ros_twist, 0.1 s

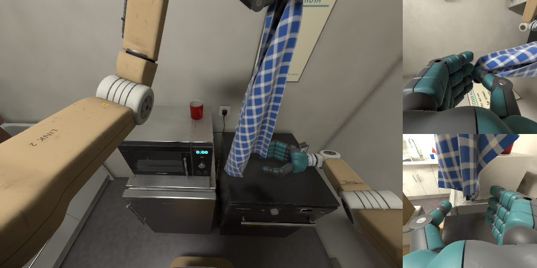R 550 -316 219, 15 96 -22, 99 -15 -1, 90, tips 0 -59 180, 43 56 184, 14 56 184, -14 56 184, -43 56 184. L 556 -174 849, 6 -97 -22, 12 22 -97, 0, tips 0 19 181, 43 -2 182, 14 -2 182, -14 -2 182, -43 -2 182. Head 2 42. Camera 105 -2 794, 74 3 -67, 3 -100 0

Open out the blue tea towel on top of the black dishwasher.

right_twist: {linear: {x: 0.000, y: -0.011, z: 0.009}, angular: {x: 0.00, y: 0.00, z: 0.00}}
right_gripper: {position: 0.090}
right_thumb: {thumb_x: 0.000, thumb_y: 0.000, thumb_z: 0.000}
right_index: {index_x: 0.000, index_y: 0.000, index_z: 0.000}
right_middle: {middle_x: 0.000, middle_y: 0.000, middle_z: 0.000}
right_ring: {ring_x: 0.000, ring_y: 0.000, ring_z: 0.000}
right_little: {little_x: 0.000, little_y: 0.000, little_z: 0.000}
left_twist: {linear: {x: 0.000, y: 0.000, z: 0.000}, angular: {x: 0.00, y: 0.00, z: 0.00}}
left_gripper: {position: 0.000}
left_thumb: {thumb_x: 0.000, thumb_y: 0.000, thumb_z: 0.000}
left_index: {index_x: 0.000, index_y: 0.000, index_z: 0.000}
left_middle: {middle_x: 0.000, middle_y: 0.000, middle_z: 0.000}
left_ring: {ring_x: 0.000, ring_y: 0.000, ring_z: 0.000}
left_little: {little_x: 0.000, little_y: 0.000, little_z: 0.000}
head: {pan: 0.00, tilt: 0.00}
